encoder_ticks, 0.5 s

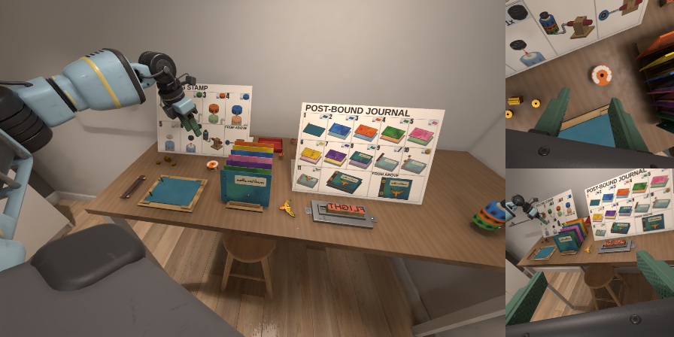R joints 30 49 63 143 -60 87 12, 295 -319 320, 62 73 -28, 71 -68 -21, 110. L joints 139 67 -106 78 -82 81 -2, 572 507 168, 26 -6 -96, -21 -98 1, 48. Torso joints 407. Base. Head 30 40. Camera 187 43 464, 67 38 -64, 50 -87 0
2395,2603,2762,3676,1365,3040,2189,110,3625,2807,845,2937,1117,2966,2030,48,407,0,0,2048,2389,2501

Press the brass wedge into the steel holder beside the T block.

2395,2604,2762,3676,1365,3039,2189,110,3541,2780,852,2652,1121,2976,1925,48,407,0,0,2048,2389,2501
